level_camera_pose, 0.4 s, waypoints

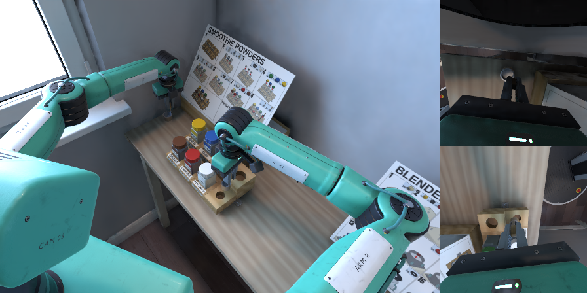R 42 669 471, 0 100 0, -66 0 -75, 11. L -192 757 890, -7 99 10, 82 0 58, 8. Base. Camera 1624, 2 75 66, 100 -2 0
R510667368500600500434500425011 L452689472493599510582500558008 B500500500

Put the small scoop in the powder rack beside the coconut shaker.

R506674368500600500424500435008 L452689472493599510582500558006
